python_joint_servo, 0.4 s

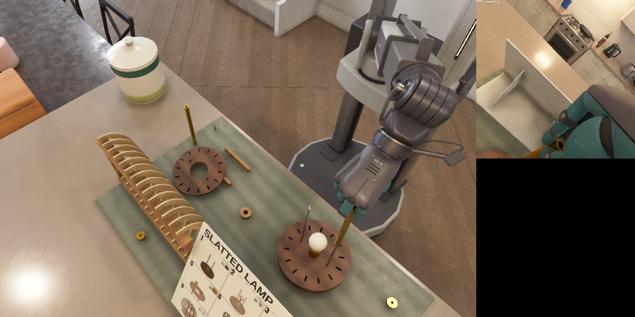R joints -31 117 195 -18 -82 22, 681 330 1283, 3 -5 -100, 100 8 2, 2, tips 15 38 122, 23 52 120, 5 57 123, -7 28 64, -17 31 57. Torso joints 680. Base. Camera 1025 435 1889, -35 -46 -81, -76 65 -5
arm.servo_j([-0.545, 2.034, 0.195, -0.319, -1.440, 0.389])
arm.gripper.move(0.002)
arm.move_thumb(0.015, 0.038, 0.122)
arm.move_index(0.023, 0.052, 0.120)
arm.move_middle(0.005, 0.057, 0.123)
arm.move_ring(-0.007, 0.028, 0.064)
arm.move_little(-0.017, 0.031, 0.057)
torso.move(0.680)
base.move(0.000, 0.000, 0.000)

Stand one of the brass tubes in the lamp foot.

arm.servo_j([-0.546, 1.958, 0.171, -0.324, -1.368, 0.414])
arm.gripper.move(0.000)
arm.move_thumb(0.012, 0.050, 0.117)
arm.move_middle(0.005, 0.046, 0.118)
arm.move_ring(-0.008, 0.029, 0.063)
arm.move_little(-0.017, 0.031, 0.058)
